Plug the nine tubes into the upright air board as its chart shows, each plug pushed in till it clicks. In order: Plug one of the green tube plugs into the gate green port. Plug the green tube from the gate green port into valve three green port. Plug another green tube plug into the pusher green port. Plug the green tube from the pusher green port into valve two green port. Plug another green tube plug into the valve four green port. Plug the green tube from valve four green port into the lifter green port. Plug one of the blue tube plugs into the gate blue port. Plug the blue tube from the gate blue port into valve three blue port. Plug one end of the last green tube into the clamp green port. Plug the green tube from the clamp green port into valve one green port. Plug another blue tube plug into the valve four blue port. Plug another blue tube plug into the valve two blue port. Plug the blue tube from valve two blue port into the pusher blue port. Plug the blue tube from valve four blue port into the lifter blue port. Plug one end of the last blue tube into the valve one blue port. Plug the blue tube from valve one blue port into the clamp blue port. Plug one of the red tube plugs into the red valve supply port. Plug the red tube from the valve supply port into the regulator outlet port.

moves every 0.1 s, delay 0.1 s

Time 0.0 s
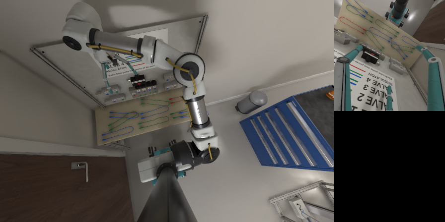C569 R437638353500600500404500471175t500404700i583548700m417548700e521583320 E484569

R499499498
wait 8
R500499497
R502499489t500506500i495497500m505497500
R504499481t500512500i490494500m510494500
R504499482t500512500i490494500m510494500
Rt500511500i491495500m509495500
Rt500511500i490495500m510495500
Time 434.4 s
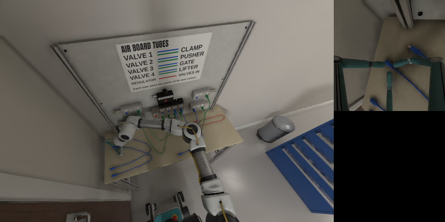C553 R408717328445584499584555501024t500482668i516509668m484509668e536650324 E484553

R495506499
hold
hold
Rt500503500i498499501m502499501
Rt500505500i496498501m504498501
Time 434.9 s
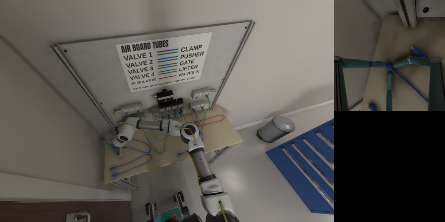C553 R406719328445584500584555501023t500482667i515509667m485508667e534651324 E484553

Rt500505500
Rt500505500i496498500m504498500
Rt500505500i496498500m504498500
Rt500501500i499500500m501501500
Rt500503498i496498498m504499498
Rt500504497i495497496m505498496
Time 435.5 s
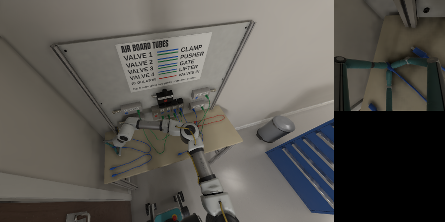C553 R405719328445584500584555501013t500487668i511506668m488506668e534651324 E484553

hold
Ri494497497m506497497
Rt500503500i493497497m507497497
Rt500503500i492497496m508497497
Ri491497495m509497496
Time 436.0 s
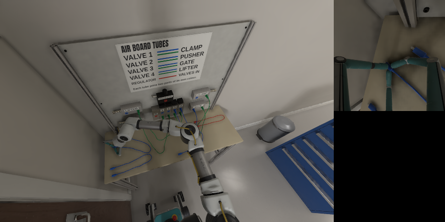C553 R405719328445584500584555501010t500490665i511505668m489505667e534651324 E484553

R500502499t500504499i490496494m510496495
hold
Rt500505498i489496493m511496493
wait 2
R500496499t500503500i488496493m511496494
R500489498
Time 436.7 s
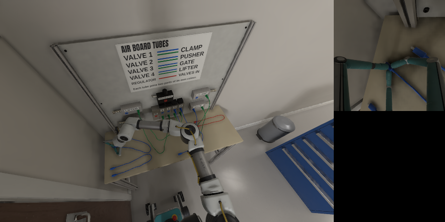C553 R405719328445583500583555501009t500491664i511505668m489505667e534651324 E484553

R500480498
R501471496m512497493
R503462491500499500500
R506455485500498500500m512498494
R509448478500497499500t500501500
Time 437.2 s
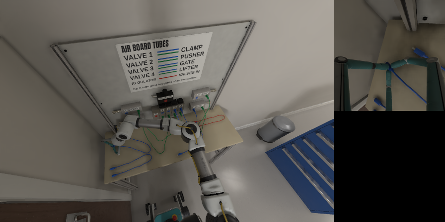C553 R406711327445584500584555501009t500492665i511505667m489504667e535647323 E484553

R511444472500496499500m512498493
R512442469500495499500i488497492
R514442467500495500500
R514443465500495500500t500501501
R515444463500495500500t500500501
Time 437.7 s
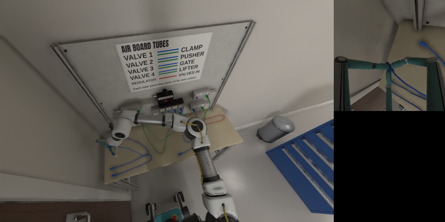C553 R411689316445584497584555506009t500492665i511505667m489505667e539635322 E484553

R515445461500496499500e510469492
R515445461500496499500m512499493e508470491
R515445461500496499500e507470490
R515445460500496500500i487497493m513499493
R516447461500496500500
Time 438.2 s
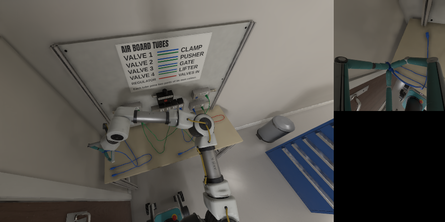C553 R417667302446584494583555511009t500492666i511505667m489505667e543622319 E484553

R515446461499496500500t500500501
R515447460499496499500
R515449459500496499500i487498492
R515452459500496500500
R515455458500496500500e504474485
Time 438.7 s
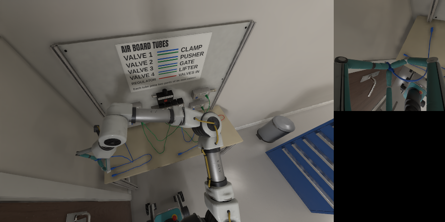C553 R424645286446584491582555515009t500491667i511505667m489505667e545611314 E484553

R515458458500496500500
R513461458500496500500
R512466461
R511472464500497499500
R509477467
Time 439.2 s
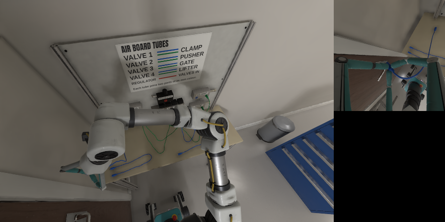C553 R430628269446584489581555519009t500491667i511505667m489505667e546600308 E484553

R508480469
R507483470499499500500
R507484472499498500500
R505489480
hold
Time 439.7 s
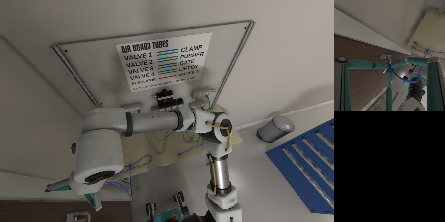C553 R434620257447584487581554521009t500491667i511505667m489505667e545594303 E484553

hold
hold
hold
hold
hold
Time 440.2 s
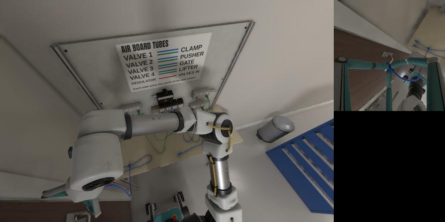C553 R435618255447584486581554522009t500491667i511505667m489505667e545593302 E484553

hold
hold
hold
R499499498
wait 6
Rt500500501
R498497503500501501500i487498493
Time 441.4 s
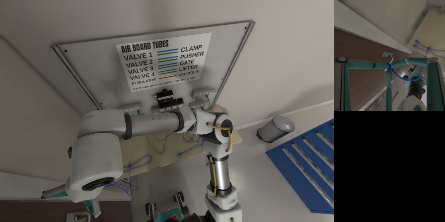C553 R435618254447584486581554522009t500491667i511505667m489505667e545593302 E484553

R493489515500502503500
R489481527499504505500
R486476535499504506500
R485475538499505506500
R485475537499505506500
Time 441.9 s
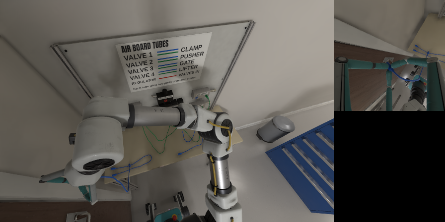C553 R431612263442581487579559518010t500491667i511505667m489505667e545594303 E484553

R485475536500505506500
R486476535500505506500
R486477534500506506500
R487477533500506505500e499499499
R486478532500506505500e497498498
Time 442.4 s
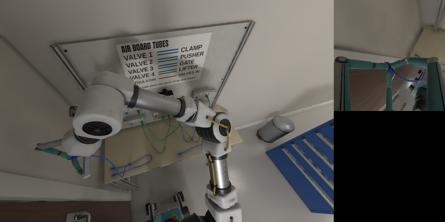C553 R425602279435576491575565512009t500491667i511505667m489505667e545595304 E484553

R486480531500506504500t500500499e495498497
R486483530500506504500
R485487529500505503500
R484491526500505502500
R483494525500504501500t500500501
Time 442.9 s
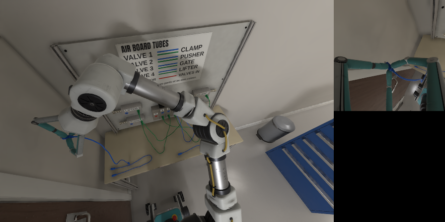C553 R419595292431572495572569505009t500491666i511505667m490505667e542594302 E484553

R482496525501504501500
R483496525501504501500
R483496524501504501500
R483495524500504501500
R483496524500504501500
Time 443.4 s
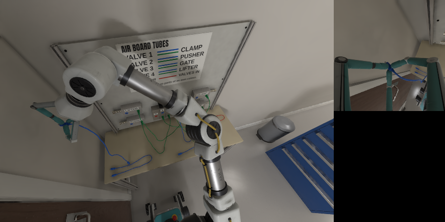C553 R412593303430571499571570502009t500491667i511505667m490506667e535595301 E484553

R484497523500504501500
R486498521i487498493
R488498518
R490498514
R494499508501501500500
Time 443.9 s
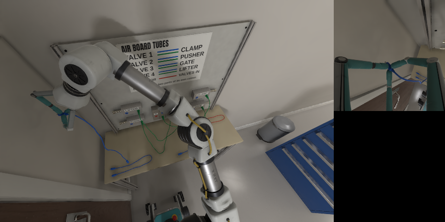C553 R407592313429571501571571499009t500491667i510506667m490506667e528595299 E484553

hold
R499499499
hold
hold
hold
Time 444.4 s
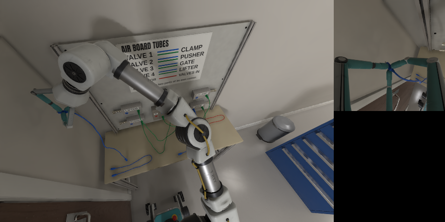C553 R406592315429571502571571499009t500491667i510506667m490506667e526596298 E484553

Rm512498494
hold
hold
hold
hold
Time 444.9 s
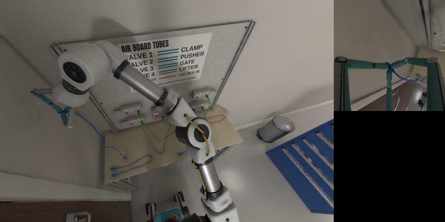C553 R406592315429571502571571499009t500491667i510506667m490506667e526596298 E484553

hold
hold
hold
hold
hold
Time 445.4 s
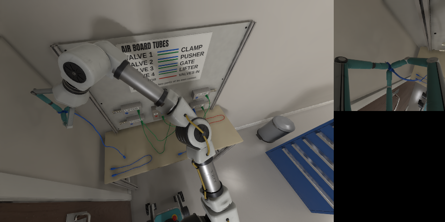C553 R406592315429571502571571499010t500491667i511506667m489506667e526596298 E484553

hold
hold
hold
hold
hold
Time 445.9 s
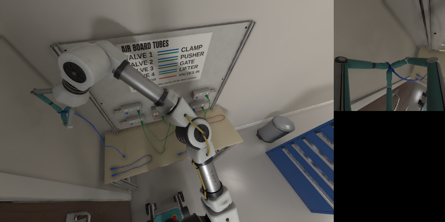C553 R406592315429571502571571499010t500491667i511506667m489506667e526596298 E484553

hold
hold
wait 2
R498504501
R497508505t500501500
R498513507499501500500
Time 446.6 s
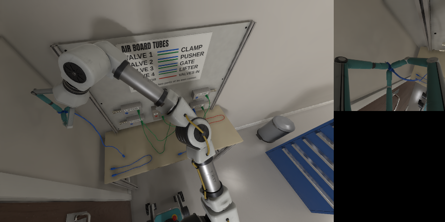C553 R406593315429571502571571499010t500491667i511506667m489506667e526596298 E484553

R501516507498502500500
R507520505497505500500
R514522503496508500500
R520525503494510500500
R525527502493512500500
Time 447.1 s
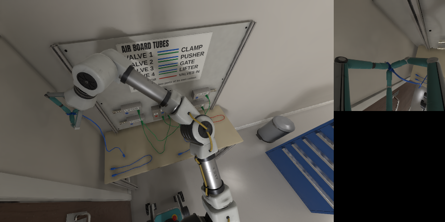C553 R408601318430571504570571492010t500491667i511506667m489506667e531599303 E484553

R530529502491513500500
R536531502491515500500
R541533503490516501500e554510513
R545534503489517502500
R547534503489517503500
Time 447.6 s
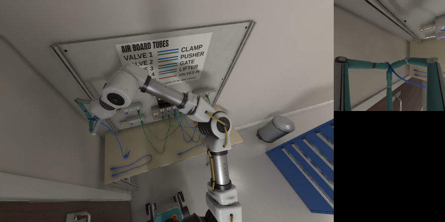C553 R422614320430571510565569469010t500491667i511506667m489506667e549603310 E484553

R549535503489517503500
R549535504490517503500t500501499
R551535505490518504500
R552535506491518505500
R553535506491517506500
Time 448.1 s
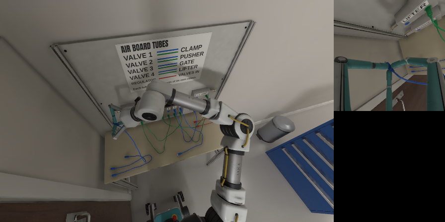C553 R442628324429568518550566444010t500491667i511506667m489506667e574608312 E484553

R553536507491517506500
R553536507492517506500e561525485
R551535509493517507500e559525481
R550533510493517507500
R548532514494516508500
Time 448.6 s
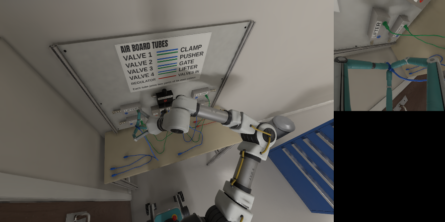C553 R464643328428564528527563427010t500491667i511506667m489506667e599618307 E484553

R547532516494516508500
R546531518495516508500
R546531518496516507500
R544530519497515507500
R543529520497515507500
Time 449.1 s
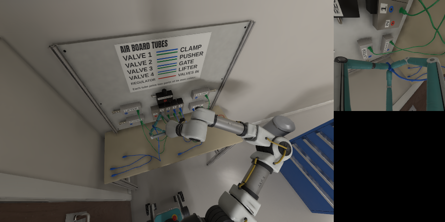C553 R483655337428558540502559419010t500491667i511506667m489506667e619631298 E484553

R539528523498514507500e534529471
R536526526498513507500e529525471
R533524529499512507500
R531523531499511506500
R528522532500510506500
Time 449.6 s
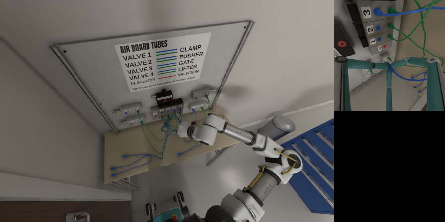C553 R499667349431551551481555419010t500491667i511506667m489506667e632642287 E484553

R523520532500509505500
R514516532501507504500
R505513533501505502500
R496511533
R492508531
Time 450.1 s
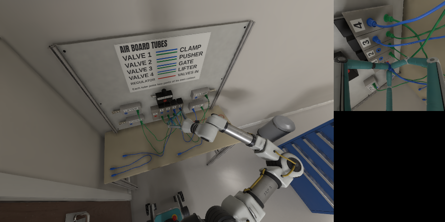C553 R506674363434547558469554422010t500491667i511506667m489506667e635647284 E484553

R493505522
hold
hold
hold
hold
R497499503500500501500
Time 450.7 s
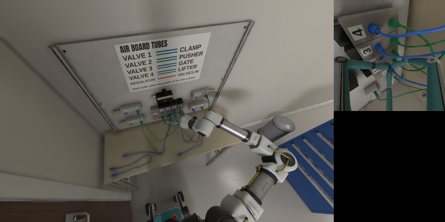C553 R504676370434547559469554422010t500491667i511506667m489506667e631647289 E484553

R496498507e498499503
R495498511500499501500e496498505
R495498511500499501500
R495498510t500506496i489494495m510494495
R496499507
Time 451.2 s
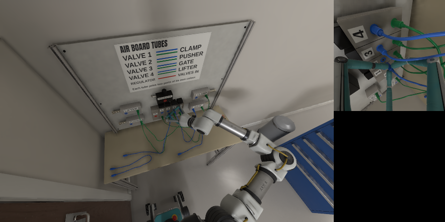C553 R503676374433546558469553422010t500491667i511506667m489506667e630646290 E484553

R496499505
R497499504501501500500t500505498i489495494m511495494
R498499503504505501500
R499499503508508502500
R499498502507507502500
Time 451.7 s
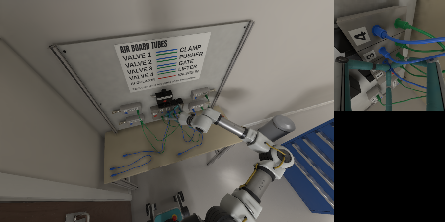C553 R502676377434545560467554422007t500495663i510506668m489505668e628646292 E484553

R499497502505505502500
hold
hold
hold
hold
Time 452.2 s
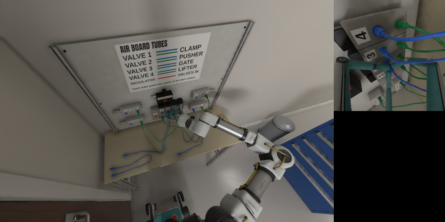C553 R502675377437540567461558428007t500495664i510506668m489505668e629646292 E484553

R499499501504504500500
R499500501507508502500
R499499501510511503500
R499498502511512503500
R499498503512512503500
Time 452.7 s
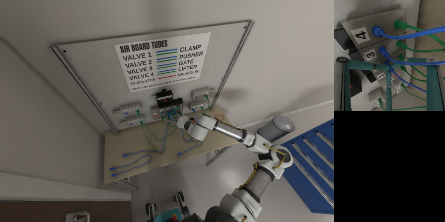C553 R503675378441535573456561435007t500495664i510506668m489505668e628647293 E484553

R499497503512512504500
R499496503509509503500e494505508
Re495502505
R500495503503503501500
R500496502m512495494
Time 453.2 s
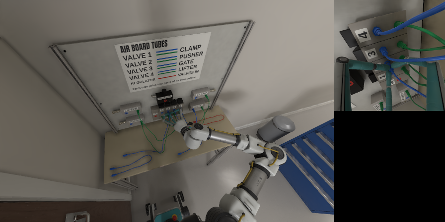C553 R503675379450522584445567450007t500495664i510506668m489505667e626649296 E484553

hold
hold
hold
R499499499500500500500
hold
hold
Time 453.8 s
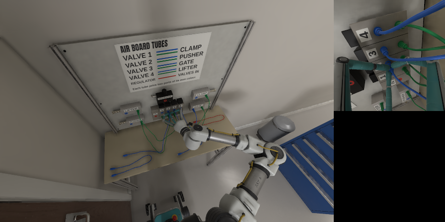C553 R503674378451521584445567451007t500495664i510505668m489505668e625649296 E484553

hold
R499499499
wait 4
R500497500t500501499i494497497m506498497
R500497501t500501500i499500500m501500500
R500497500t500499500i501500500m499500500
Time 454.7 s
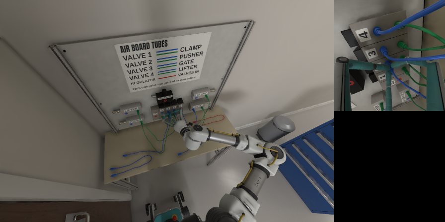C553 R503674378451521584445567451007t500495664i510505668m489504668e625649296 E484553

R500498498t500498500i502501500m498501500
R499500495t500497500i502501500m498501500
R499501492t500497500i502502500m498502500
R499501490500501500500t500493502i503502500m497503500
R500501490t500492503m499502500
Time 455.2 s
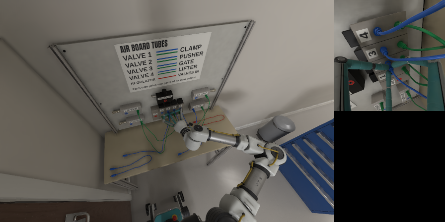C553 R504674377451521584445567451012t500492664i513507668m486506668e626649296 E484553

R500501492t500493503m499502500
R499500495
Rm500501500
hold
hold
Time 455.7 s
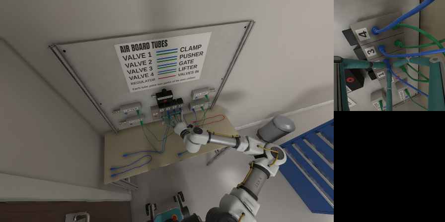C553 R504675375451521585444567451022t500484667i515508668m485508668e626650295 E484553

hold
R499499498499500499500t500504500i495498499m505497499
hold
R498498498t500504501i495498500m505497500
R498498498500500499500t500504500i496498500m504498500
Rt500505500i496498500m504498500
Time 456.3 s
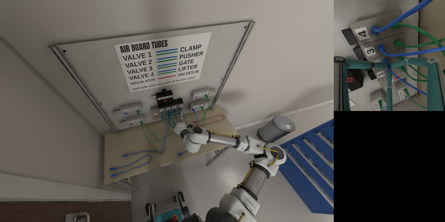C553 R503675375452522585445567451011t500488668i510506668m490506667e626649296 E484553

R499498500t500505500i496497500m504498500
R500497502t500499500i499500500m504498500
R500497504t500503499i496497498m504498498
R500496506t500508495i489494493m510494493
R499496508t500514492i483490489m515491489
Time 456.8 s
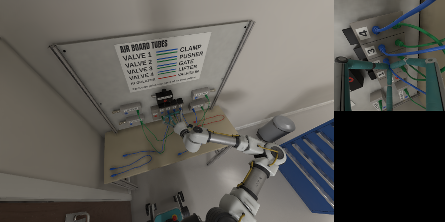C553 R503675375452523585445567451005t500492667i508505668m493505667e625649296 E484553

R498497509t500514491i482489488m516490488
R497498509t500513492i483489489m516490489
R497499510
R497499511i483489490
hold
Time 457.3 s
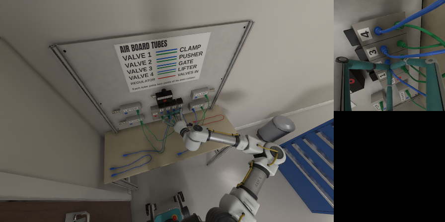C553 R503674378452523585445567451004t500493665i507505666m493505666e625649297 E484553

hold
hold
R498499505t500510494i485490492m514491492
R499499503t500502498i494495496m505496496
R500498501t500492502i504501501m495502501
R500498498t500489503i508504502m491504502
